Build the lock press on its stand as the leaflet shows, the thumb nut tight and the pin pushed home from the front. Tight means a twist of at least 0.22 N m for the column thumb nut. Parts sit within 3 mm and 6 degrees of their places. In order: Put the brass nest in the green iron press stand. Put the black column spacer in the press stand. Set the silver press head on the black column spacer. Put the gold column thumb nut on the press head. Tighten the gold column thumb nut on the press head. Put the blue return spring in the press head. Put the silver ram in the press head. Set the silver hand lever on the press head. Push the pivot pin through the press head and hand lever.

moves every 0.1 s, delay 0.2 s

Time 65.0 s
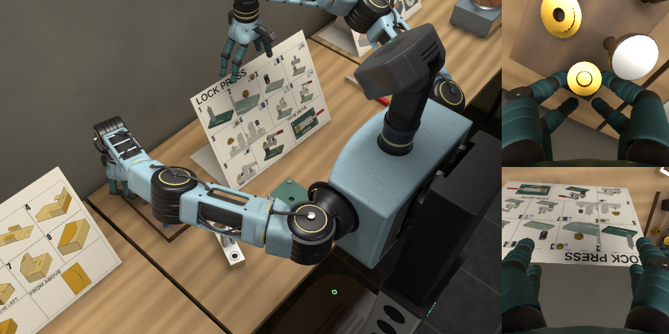C551 R501703504500600500432500426112t519434631i519566631m481566631r481434631e574671513 L420776460500600500483500402032t518523631i519475631m481484630r481516630e467703400

L499502500
hold
hold
L501500499
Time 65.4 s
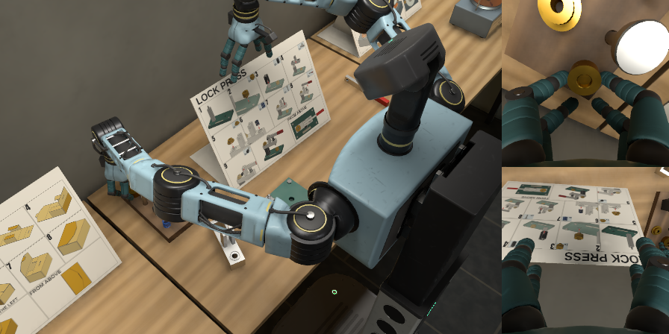C551 R501703504500600500432500426112t519434631i519566631m481566631r481434631e574671513 L419777460500600500482500402032t518523631i519475631m481484630r481516630e468704402

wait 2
Lt500494499i500511498m500502499r500498499
Lt500490497i500517495m500509496r500491496
Lt500484495i500526491m500517493r500483493
Lt500479492i500533486m500523489r500478489
Lm500517491
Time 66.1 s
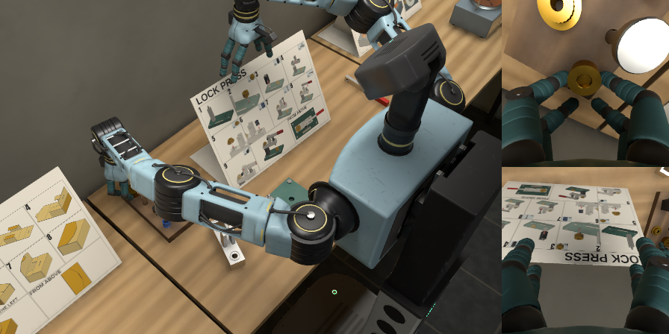C551 R502703504500600500432500426112t519434631i519566631m481566631r481434631e574671513 L419777460500600500482500402031t518522631i519475631m481485629r481514629e468704403

Lt500479492m500513493r500487493
hold
hold
L502489499
L503477499
